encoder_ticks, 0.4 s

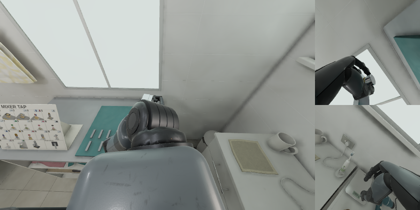R joints 50 60 -48 127 42 -89 74, 559 -137 291, 0 0 -100, 100 -9 0, 15, tips 17 25 123, 25 68 125, 6 44 75, -13 40 66. L joints -39 12 23 96 -72 -82 32, 55 657 145, -86 51 1, -50 -85 -19, 14, tips 17 -26 123, 25 -67 125, 6 -45 63, -14 -43 56. Torso joints 726. Base. Head 85 46. Camera 57 80 682, 6 69 -72, 100 -9 0
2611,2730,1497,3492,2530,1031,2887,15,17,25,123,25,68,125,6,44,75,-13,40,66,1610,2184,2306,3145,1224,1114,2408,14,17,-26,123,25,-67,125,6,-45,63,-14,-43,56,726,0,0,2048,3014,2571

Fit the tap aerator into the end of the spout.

2611,2730,1497,3492,2530,1031,2887,15,17,25,123,26,68,125,6,44,75,-13,41,66,1608,2184,2309,3154,1226,1114,2400,0,19,-39,120,24,-54,121,6,-45,63,-13,-43,56,726,0,0,2048,3014,2571
